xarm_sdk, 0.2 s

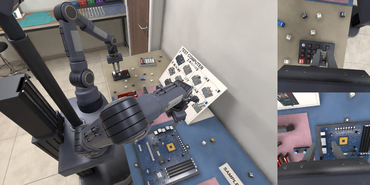R 461 -198 132, 0 0 -100, -2 -100 0, 47. L 294 361 75, 1 -28 -96, -100 -1 0, 18. Base. Camera 189 -512 770, 20 64 -74, 95 -32 -2
right.set_servo_cartesian([460.7, -198.4, 132.1, -179.8, -0.1, -0.9])
right.set_gripper_position(360)
left.set_servo_cartesian([293.7, 360.7, 75.3, -179.8, -16.3, -89.2])
left.set_gripper_position(137)
base.move(0.0, 0.0, 0.0)

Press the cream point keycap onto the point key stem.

right.set_servo_cartesian([460.8, -198.2, 132.1, -179.9, -0.1, -0.9])
left.set_servo_cartesian([272.8, 365.1, 55.7, -179.7, -16.1, -91.0])
left.set_gripper_position(120)
base.move(0.1, 0.0, 0.0)
